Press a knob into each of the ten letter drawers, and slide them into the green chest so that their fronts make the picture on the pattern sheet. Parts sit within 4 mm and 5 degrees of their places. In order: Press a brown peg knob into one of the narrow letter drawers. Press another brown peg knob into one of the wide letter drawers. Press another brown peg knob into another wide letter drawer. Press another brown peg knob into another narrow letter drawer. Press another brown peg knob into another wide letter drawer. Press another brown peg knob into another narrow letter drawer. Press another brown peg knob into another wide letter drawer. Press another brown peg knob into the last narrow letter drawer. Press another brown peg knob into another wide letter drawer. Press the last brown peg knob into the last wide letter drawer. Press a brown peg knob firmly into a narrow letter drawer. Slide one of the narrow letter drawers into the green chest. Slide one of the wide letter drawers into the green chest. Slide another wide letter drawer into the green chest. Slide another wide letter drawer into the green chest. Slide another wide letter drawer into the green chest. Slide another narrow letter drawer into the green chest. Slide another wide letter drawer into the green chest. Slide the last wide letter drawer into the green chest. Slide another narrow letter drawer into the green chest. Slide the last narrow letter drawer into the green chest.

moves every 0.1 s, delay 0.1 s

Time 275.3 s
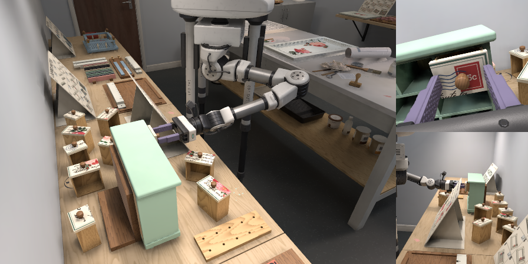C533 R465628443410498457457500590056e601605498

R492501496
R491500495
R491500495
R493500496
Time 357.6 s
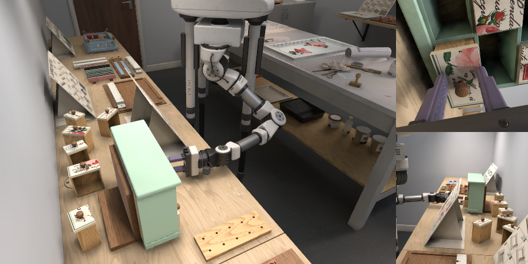C533 R469659438404501473500400496038e591658517

R492500496
R491500496
R490500496
R491500497
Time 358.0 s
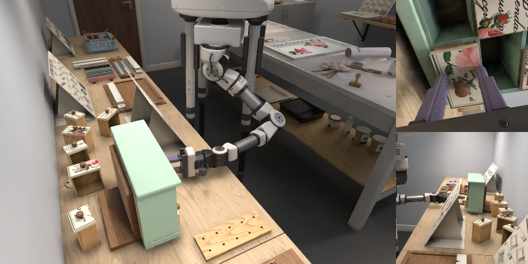C533 R466659436404501473500400496038e589658514

R493500497
R495500497
R495500498
R496500498
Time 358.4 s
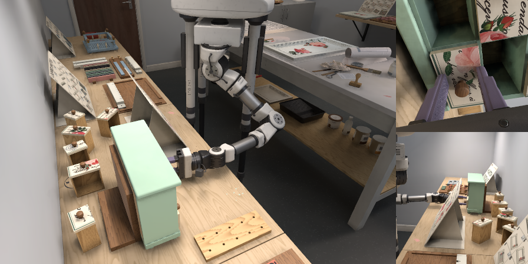C533 R463659435404501473500400496038e588658511

hold
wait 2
R502500500
R506499502
R512496506501500499500
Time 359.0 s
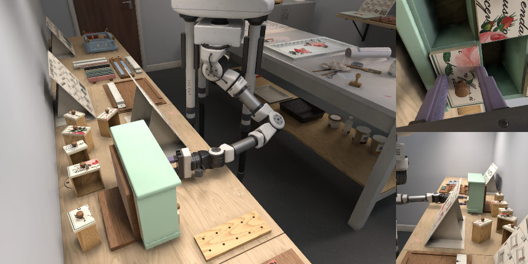C533 R463659435404500473501400496038e587659511

R518491509501502497500e515487509
R521481508503505495500
R520470505505508492500
R517460502508510490500
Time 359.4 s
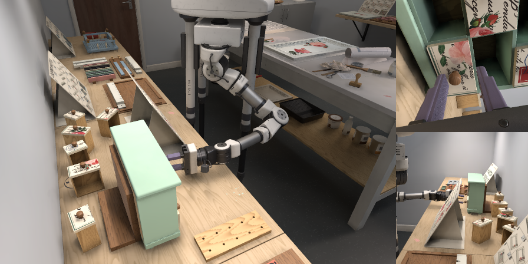C533 R470655438403505476497400494038e593653513

R514454500509512488511
R510453499509512487500
R506454498509512487520
R501455497509511487500
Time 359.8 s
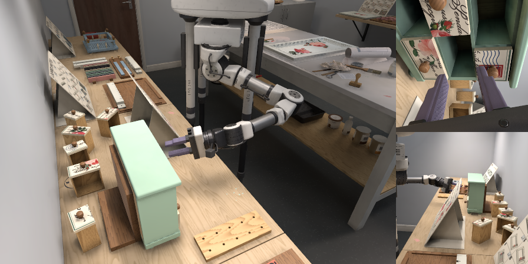C533 R476637438403523492479404485038e601625502

R495455496509510486528
R490458493509510485500
R485461490509509485510
R480464488508508485500
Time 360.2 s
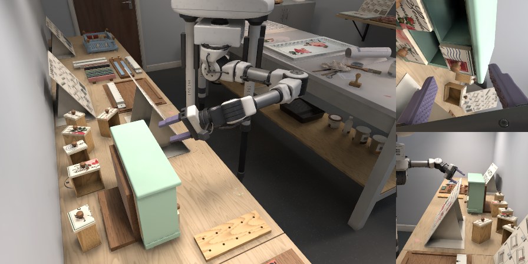C533 R475619436410542511457413477069e595599490

R475467487508507484510
R469470487508506483500
R464474487507505482510
R458479488506504482500e435474470
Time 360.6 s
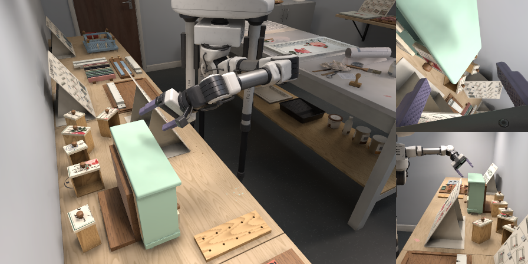C533 R467606432421557524438426474089e576579477

R454485488505502481511e430488470
R451493487504501481500e425498472
R449501487502500481500
R449507490501499481500
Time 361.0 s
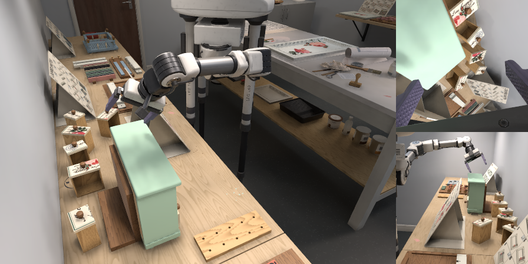C533 R447598426443575534418450472110e547572465

R450511493499498481500
R452517496496496481500
R455522498493494482500
R462525501491493483500
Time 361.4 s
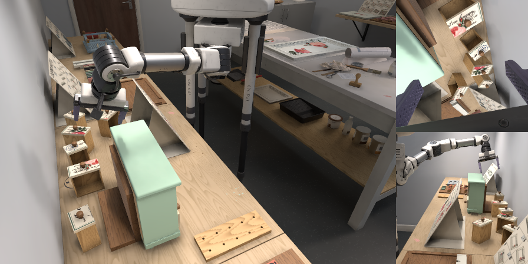C533 R426602424464587533408474470110e514569463

R468527503490493484500
R474531505489493485500
R477535507488493486500
R480541508488493487500
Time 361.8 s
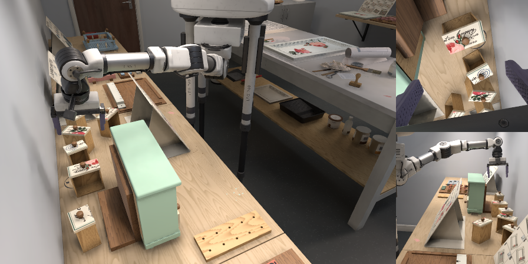C533 R412612425483597518407491463110e494570467

R483545509488493488500
R488546507491495491500
R492543504494497495500
R497537502497498497500
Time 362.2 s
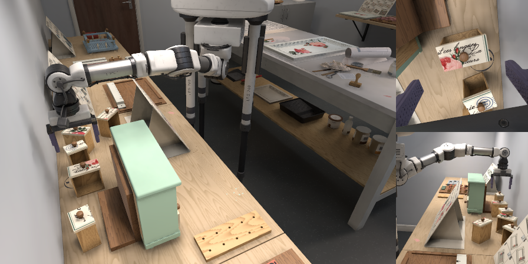C533 R405630429499600502410500456110e486572470

R499530502
R499524501
R499518500
R499512501
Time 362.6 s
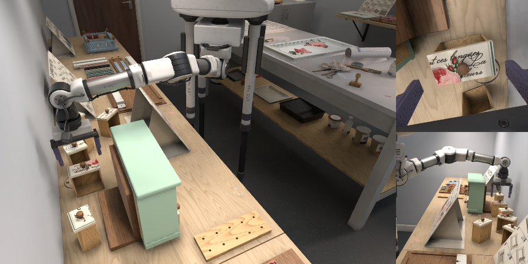C533 R404643429501600499411501454110e485577469

R499506501
R500502500
hold
hold
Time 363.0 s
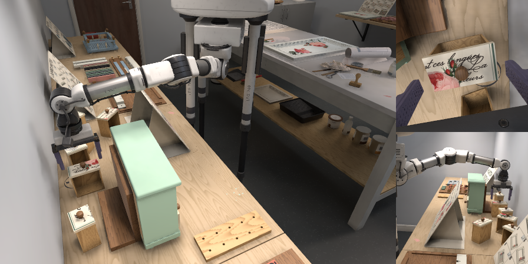C533 R404646430501600499411501454110e485579468

hold
R499502500
R499505500
R499508500
R500510500
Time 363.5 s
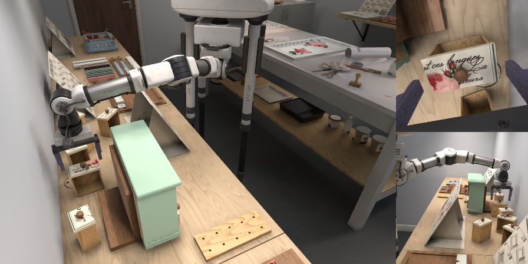C533 R404648430501600499411501454110e485579468

R500512501
R501513501
R500512500
R500510499
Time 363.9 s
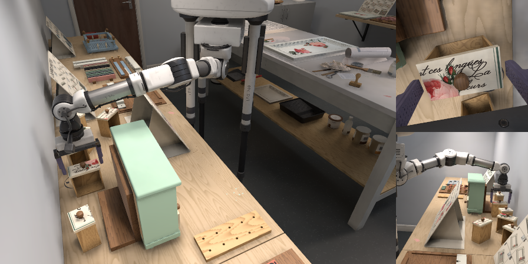C533 R404652430501600499411501454110e485581467

R499508499
R500506500
R500504500
R500503500
